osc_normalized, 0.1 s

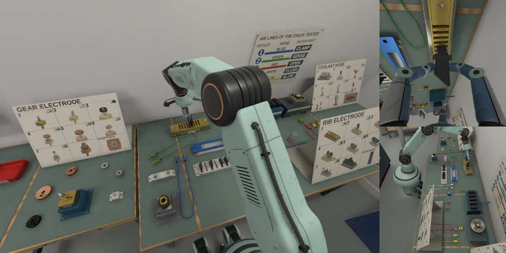R 616 -2 148, 14 -29 -95, 83 -49 27, 91, tips 0 -26 146, 20 11 147, -98 57 127. Base. Camera 52 185 650, 66 -22 -72, -32 -95 0

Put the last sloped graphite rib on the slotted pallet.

[0.017, 0.003, -0.079, 0.000, 0.004, -0.001, -0.07, 0.000, 0.000, 0.000, 0.000, 0.000, 0.000, 0.000, 0.000, 0.000, 0.000, 0.000, 0.000]
